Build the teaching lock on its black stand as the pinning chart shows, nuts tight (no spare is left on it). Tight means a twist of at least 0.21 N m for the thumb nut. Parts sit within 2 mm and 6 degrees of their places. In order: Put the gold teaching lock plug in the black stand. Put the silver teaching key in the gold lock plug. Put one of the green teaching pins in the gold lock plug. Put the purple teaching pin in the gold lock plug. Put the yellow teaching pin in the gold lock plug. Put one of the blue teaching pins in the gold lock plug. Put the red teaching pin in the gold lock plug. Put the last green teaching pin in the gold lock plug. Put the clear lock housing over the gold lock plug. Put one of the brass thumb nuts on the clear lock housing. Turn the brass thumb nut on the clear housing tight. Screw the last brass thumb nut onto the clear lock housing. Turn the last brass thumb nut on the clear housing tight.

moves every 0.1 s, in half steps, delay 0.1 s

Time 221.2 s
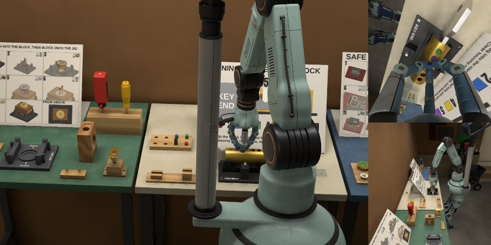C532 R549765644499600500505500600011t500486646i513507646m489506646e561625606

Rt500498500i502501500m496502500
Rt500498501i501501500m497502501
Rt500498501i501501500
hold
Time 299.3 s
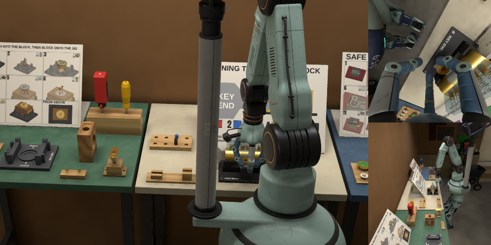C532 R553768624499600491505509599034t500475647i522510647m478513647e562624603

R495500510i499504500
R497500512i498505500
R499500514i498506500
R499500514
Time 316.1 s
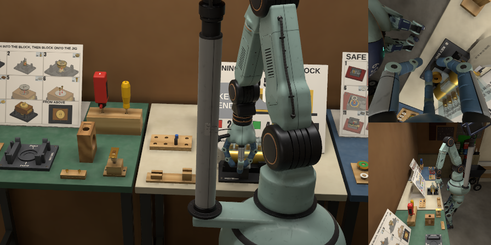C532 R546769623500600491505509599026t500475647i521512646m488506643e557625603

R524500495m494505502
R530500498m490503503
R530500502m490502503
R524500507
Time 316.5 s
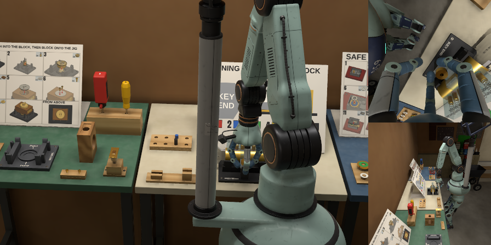C532 R551769622499600491505509599031t500475647i521512646m483511645e560624603

R517500511
R507500514
R499500512
R495500512
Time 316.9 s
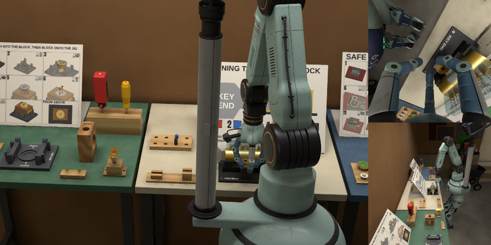C532 R554769624499600491505509599033t500475647i523508646m479512646e562624603

R495500512
R495500514
R497500514i500507501
R499500516
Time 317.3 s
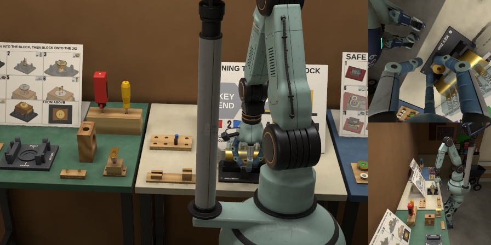C532 R553769626500600490505510599032t500475647i522505646m479512646e561625604

R501500516i500509501
R503500516i499511501
Ri498514502
R493498512i497515502
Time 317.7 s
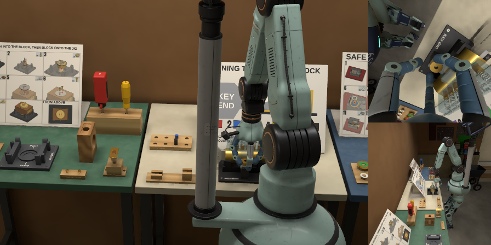C532 R553769628500600490504510599034t500475647i525503646m479512646e561625605

R483498511i496517502
R478502503i494512499
R478502497i498500499
R484500493i500494499
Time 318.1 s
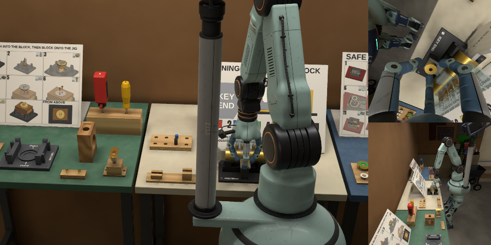C532 R550769629500600491505509599038t500475647i520520647m476513647e560625605

R490500493i502492500m505499499
R493502490i501495500m508498499
R495502488m511496498
R495502488m513495497
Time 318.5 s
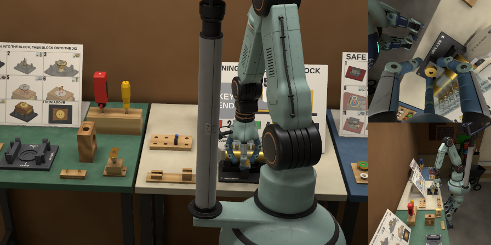C532 R548769628500600491505509599040t500475647i522513647m470517648e559625605

R493502486m514493496
R491502486m516491496
R489502487m517489495
R487502487m520487494
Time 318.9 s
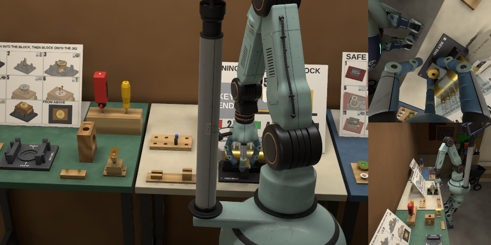C532 R548769626500600491505509599042t500475647i522513647m469520649e558625604

R487504489m522485492
R489504487m525483491
R493504480m528482490
R503504484m530481489
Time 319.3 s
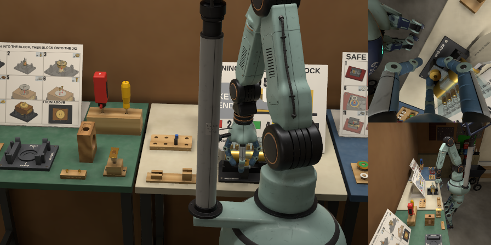C532 R547769624500600492505508600043t500475647i522513647m467519649e558624603

R516502493m524487489
R530500498m500501500
R534498500m487508506
R524500505m484510508
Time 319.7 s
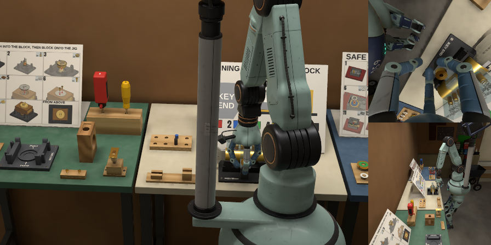C532 R551769622499600491505509599022t500475647i522513647m493503640e559624603

R513500511m488508505
R505500514
R499500512
R495500510
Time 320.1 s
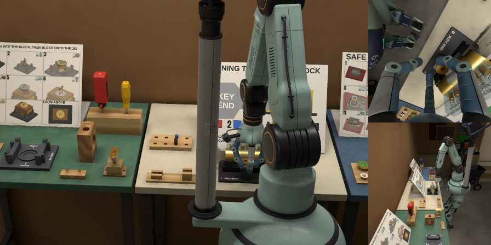C532 R553769624499600491505509599033t500475647i523509647m479512646e561624603

R495500510i498504500
R497500512i498505500
R499500514
R499500514
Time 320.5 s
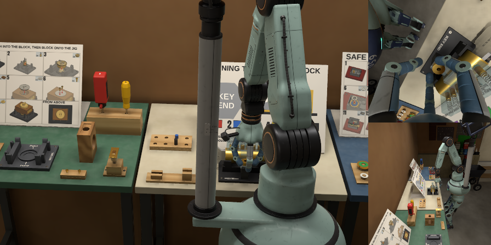C532 R552769626500600490505510599033t500475647i523507646m479512646e561625604

R501500516i499507501
R503500516
Ri498511501
R494500506i495508500
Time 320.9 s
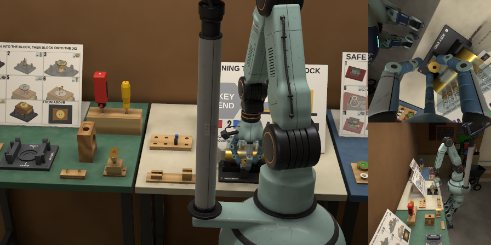C532 R553769629500600491505509599036t500475647i526510647m479512646e561625605

R484498503i493508499
R484498501i494504499
R492500500i499497499
Ri501494500
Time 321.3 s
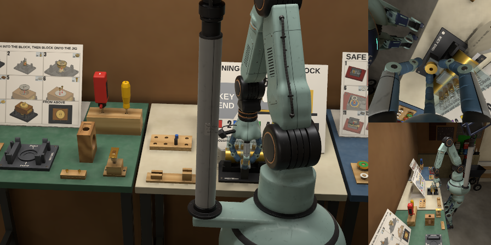C532 R550769629500600491505509599036t500475647i519519647m477513647e560625605

Ri502495500
Rt500499500i502498500m501500500
R500500498502496500500
R500500498502494500500
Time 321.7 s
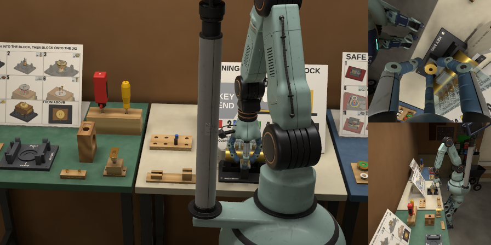C532 R550769629500600491505509599035t500475647i521513647m477513647e560625605

R500500498504490502500
R502502498508486502500
R502502496510484499500
R500500496508482500500
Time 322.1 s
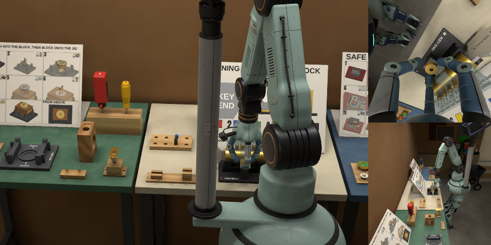C532 R550769629500600495496505600036t500474647i522513647m477513647e560625604

R500500498506486500500m501500499
R502502498504492500500
R500502498504494500500m502500499
R500500500
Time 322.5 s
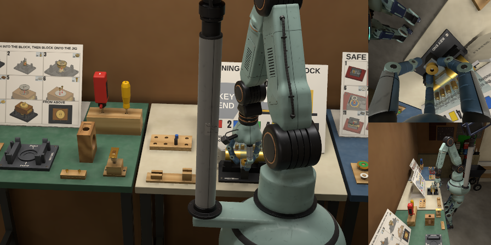C532 R551769628500600500487500599036t500474647i522513647m477513646e560624603

hold
hold
Rt500503500i498498500m501500500
Rt500505500i496497500m499500500
Rt500505500
